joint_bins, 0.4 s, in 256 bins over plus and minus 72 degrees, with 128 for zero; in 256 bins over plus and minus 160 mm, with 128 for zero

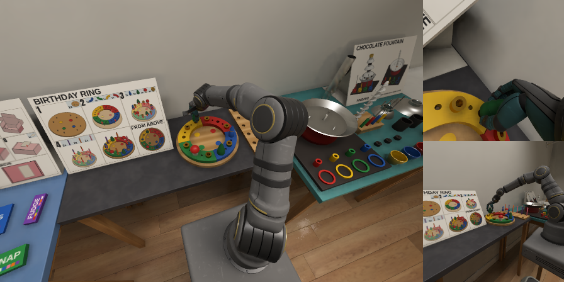R joints 35 33 44 96 -41 26 24, 592 17 70, 0 0 -100, 100 8 0, 27, tips 13 18 104, 18 58 105, 3 58 105. Torso joints 450. Base. Camera 12 134 617, 60 -20 -78, -32 -95 0

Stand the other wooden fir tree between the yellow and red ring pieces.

130 129 129 130 130 124 127 40 128 128 128 127 128 128 129 128 129 128 128 128 128
